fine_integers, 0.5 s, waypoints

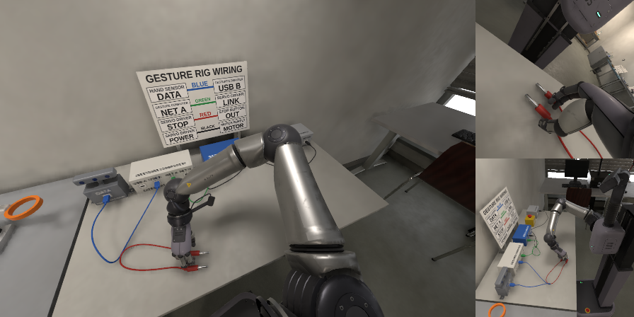R 325 -3 24, -3 -4 -100, -87 49 0, 28, tips 13 19 105, 20 60 105, 5 59 106, -8 34 56. Base. Camera 122 -44 558, 62 -37 -69, -51 -86 0
32470,-286,2420,15678,-26699,350,2766,1289,1910,10454,1967,5951,10508,529,5921,10550,-836,3368,5579,0,0,0

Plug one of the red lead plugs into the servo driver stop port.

32319,-432,1043,15729,-26675,364,1713,1299,2545,10358,1967,5551,10508,528,5357,10454,-836,3367,5606,-9,-8,2
